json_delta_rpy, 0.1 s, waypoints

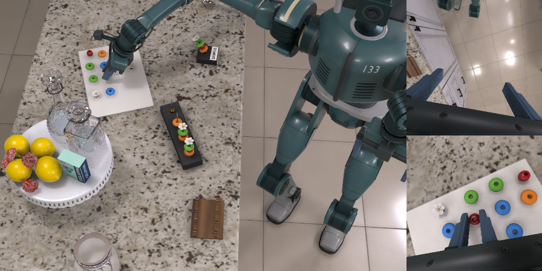R 375 -688 36, 30 -40 -87, -80 -59 0, 19. L 434 207 353, 0 0 -100, 0 100 0, 110. Base. Camera 1266 259 1526, -48 -31 -83, -55 84 0

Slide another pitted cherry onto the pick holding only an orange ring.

{"right": {"position": {"x": -0.2, "y": 0.1, "z": 18.8}, "rotation": {"roll": 0.2, "pitch": 0.4, "yaw": 0.0}, "grip": 0.11}, "left": {"position": {"x": -0.1, "y": 0.2, "z": 0.0}}, "base": {"forward": -0.2, "left": 0.2, "turn_left": 0.0}}
